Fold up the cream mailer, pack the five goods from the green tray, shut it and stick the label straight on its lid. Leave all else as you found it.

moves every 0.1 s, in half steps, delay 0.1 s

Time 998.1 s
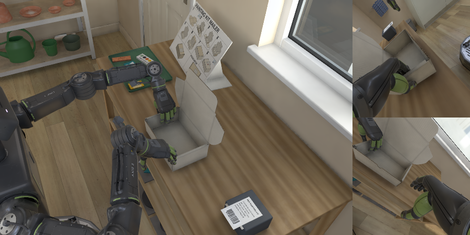C546 R482724417499600500586500550077t515501624i521593626m504593626r488594622l473593608e463688328 L483750495501600501455500589007t515465624i521443626m504443625r488442620l472444609e404708500

L492442501505496490500t500509499i500489499m500490499r500489501l500489500e471464527
L485440507505496490500t500519499i500480498m500481499r500481501l500482500e469464527
L480454517504498492500t500515500i500484499m500485500r500488501l500485500
L477476527i500491500r500493501l500489500
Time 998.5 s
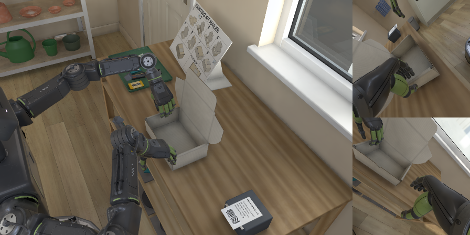C546 R481724417499600500586500550077t515501624i521593626m504593626r488594622l473593608e463688328 L481739497508600505452500588039t515480624i521426625m504427625r488426621l472427610e397702506

L481500525t500502501i500499501
L488514515
L495522504t500499500i500501500r500499500l501499500
L496522501
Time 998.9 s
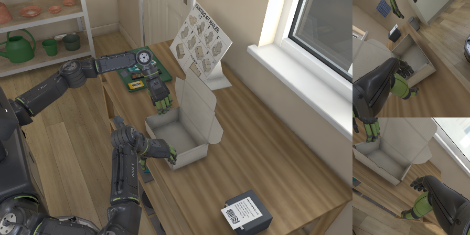C546 R481724417499600500586500550077t515501624i521593626m504593626r488594622l473593608e463688328 L479740500509600504453501588042t515482625i521424626m504425624r488425622l472423610e395703508

L497528503
L497536505m500499502
L496536506m501497503
Lm501497504
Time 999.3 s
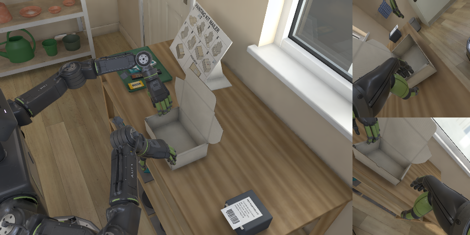C546 R481724416500600500586500550077t515501624i521593626m504593626r488594622l473593608e463688328 L479741499511599503453502588040t515481624i521425625m504428621r488424622l473422610e394704509

L496526508i500501500m501495506
L496512506m501494506
L496498506504500505500m500493507
L497490503m500493505
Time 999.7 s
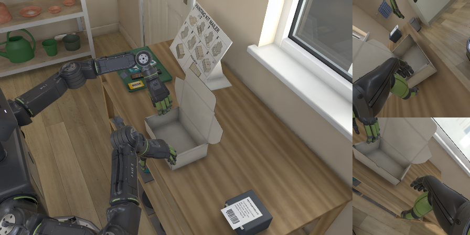C546 R481724417499600500586500550077t515501624i521593626m504593626r488594622l473593608e463688328 L479740500510599503452502588041t515481624i521425625m504426625r488424622l473422610e394704509

L498488501m500494504
L499488498m500498501
Lm500503498
Lm500504497
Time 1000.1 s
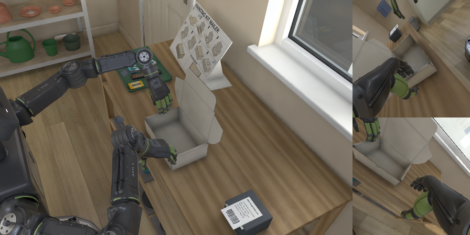C546 R481724417499600500586500550077t515501624i521593626m504593626r488594622l473593608e463688328 L479738500508600504453500588043t515481624i521425625m504422628r488424622l473422610e395702508

hold
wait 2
L494498500
hold
hold
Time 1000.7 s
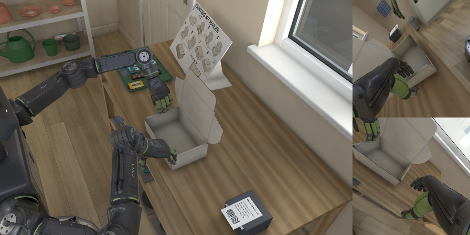C546 R481724417499600500586500550077t515501624i521593626m504593626r488594622l473593608e463688328 L479738500508600505453500588041t515481624i521425625m504425626r488424622l473422610e394702508

hold
R492498458 L479460511498488501500e478476516
R485500417 L456426527499474503500
R476498396499498498500 L427436546497456503500
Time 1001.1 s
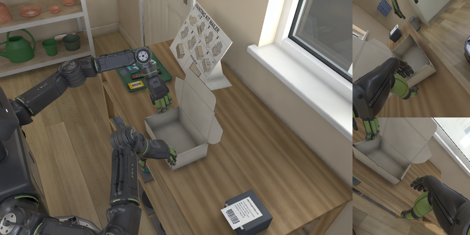C546 R481724411499600500586501550077t515501624i521593626m504593626r488594622l473593608e460690319 L476733503507600504447500585041t515481624i521425625m504425626r488424622l473422610e389698512

R476500398 L409472562495442504500
R478500402 L403488575494436502500e370494560
R478500404 L405488576495436504500e377492541
R479498399500498500500 L408486571493436504500e387494527
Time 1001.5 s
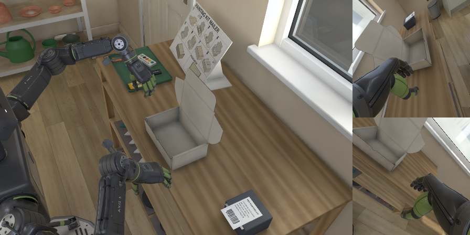C546 R476724389501600500586500551077t515501624i521593626m504593626r488594622l473593608e449698300 L457727516503600504416501555041t515481624i521425625m504425626r488424622l473422610e361696525

R480496397 L408486567493436504500
R478498398 L407490567495436504500
R478498408498498501500 L404494572497434503500
R484500446 L405498576498434501500
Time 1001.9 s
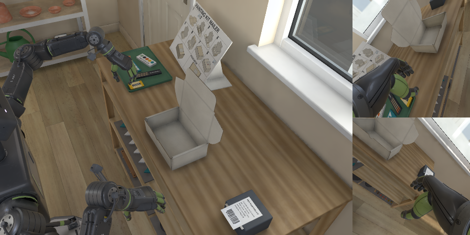C546 R472724369501600501586499552077t515501624i521593626m504593626r488594622l473593608e437707287 L439725529500600500401500515041t515481624i521425625m504425626r488424622l473422610e344697527

R494500483 L406502578500436500500
L406502578501436502500
L409496575501436502500
L407494574501436502500
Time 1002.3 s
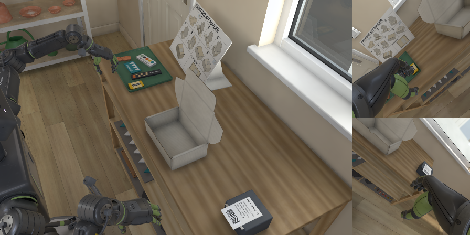C546 R470724362501600500585499553077t515501624i521593626m504593626r488594622l473593608e432711283 L418725546500600500406500467041t515481624i521425625m504425626r488424622l473422610e325703526

L410496566501440502500
L444498542501462502500
L482498515
hold
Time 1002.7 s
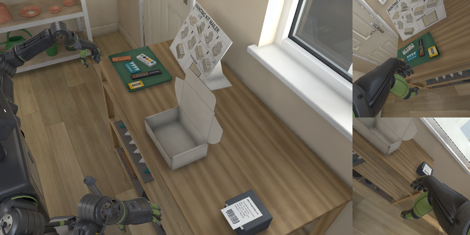C546 R470724362501600500585500553077t515501624i521593626m504593626r488594622l473593608e432711284 L400724559501600500427500432041t515481624i521425625m504425626r488424622l473422610e316708524

hold
L504498499500500500500
hold
R502498499
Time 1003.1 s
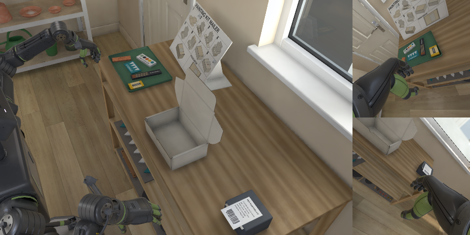C546 R470724362501600500585500553077t515501624i521593626m504593626r488594622l473593608e432711284 L400724559500600500427500432041t515481624i521425625m504425626r488424622l473422610e316708524

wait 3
Lt500501500i500498500m500501499
Lt500508502i499490502m500510495r500506498l500501500
Lt500518501i497480501m500523479r500522487l502516496
Lt500526499i495475499m501529461r501534467l506534481
Lt500523497i495479496m502521456r502529453l506535463
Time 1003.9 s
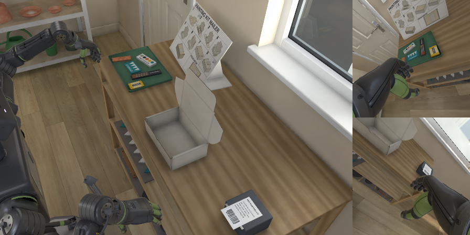C546 R470724362501600500585500553077t515501624i521593626m504593626r488594622l473593608e432711284 L400724559500600500427500432051t515493626i519411627m504442613r488439614l474432608e316708524

L500500500i497488497m501509473r501513460l502523459
Lm501501488r500502477l501507471
Lm500500496r501500492l501500488
Lr501500498l501500497
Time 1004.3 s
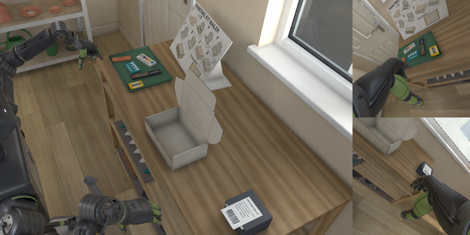C546 R470724362501600500585500553077t515501624i521593626m504593626r488594622l473593608e432711284 L400724559500600500427500432070t515511623i515396624m506457578r489460569l478462566e316708524

Lr501500498l501500498 B501502499
Lm500500499 B505508495
B511519487
R502498506 Ll500500499 B518531479
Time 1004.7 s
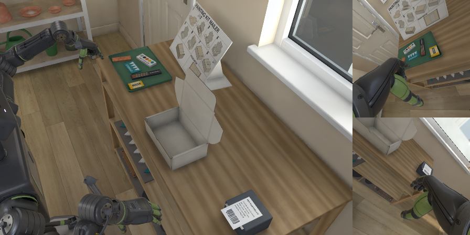C546 R470724363501600500586499552077t515501624i521593626m504593626r488594622l473593608e430711287 L402724560500600500426500432071t515512623i515394624m506456575r490460566l479462562e319708529

B524542473
Ll500499499 B528549469
B531552466
R502500499 Ll500499499 B531552465
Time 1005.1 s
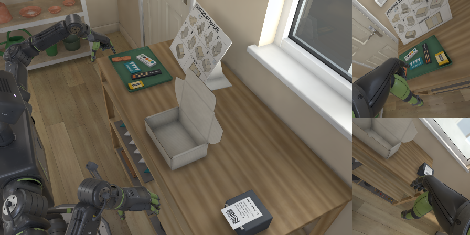C546 R468724376501600499590500544077t515501624i521593626m504593626r488594622l473593608e422710304 L418725579500600500421500439071t515512623i515394624m506456574r490460566l479462561e333708556

B529549467
B526543471
B521535476
B515525483
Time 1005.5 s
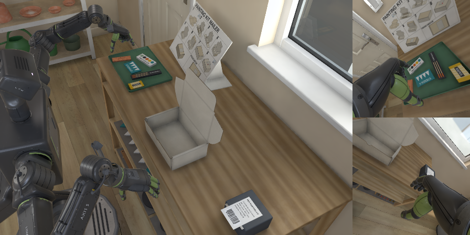C546 R468724390501600499593500535077t515501624i521593626m504593626r488594622l473593608e415711320 L437725597500600500415500447071t515512623i515394624m506456574r490460566l478461560e349708580

B508513491
hold
hold
hold
